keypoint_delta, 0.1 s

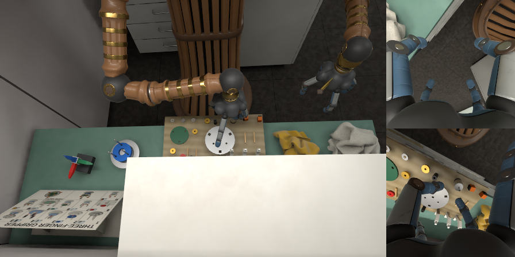R 47 1007 419, -1 100 0, 94 1 -34, 47, tips 0 -36 179, 142 0 161, 0 31 178, -146 0 158. L 457 1017 515, 0 100 0, -100 0 2, 150, tips 0 85 179, 85 0 179, 0 -84 179, -84 0 179. Base. Camera 1125, -10 94 34, 99 10 0

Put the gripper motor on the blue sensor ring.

R523504507508501497499500501t500504499i503500497m500495498r501500501 L500500500495500500504500500t500500500i500500500m500500500r500500500
